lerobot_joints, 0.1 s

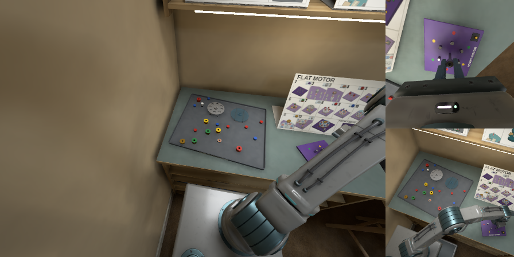R joints 44 39 -7 92 5 50 -1, 429 -421 84, 0 0 -100, -78 -62 0, 17. Torso joints 530. Base. Camera -4 163 683, 59 11 -80, 18 -98 0
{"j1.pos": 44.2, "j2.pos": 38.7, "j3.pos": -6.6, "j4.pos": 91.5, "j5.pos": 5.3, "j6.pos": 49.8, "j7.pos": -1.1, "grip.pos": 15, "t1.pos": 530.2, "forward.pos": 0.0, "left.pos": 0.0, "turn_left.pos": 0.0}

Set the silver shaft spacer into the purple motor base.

{"j1.pos": 44.2, "j2.pos": 39.0, "j3.pos": -6.5, "j4.pos": 91.6, "j5.pos": 5.4, "j6.pos": 49.5, "j7.pos": -1.1, "grip.pos": 11, "t1.pos": 530.1, "forward.pos": -0.1, "left.pos": 0.0, "turn_left.pos": 0.0}
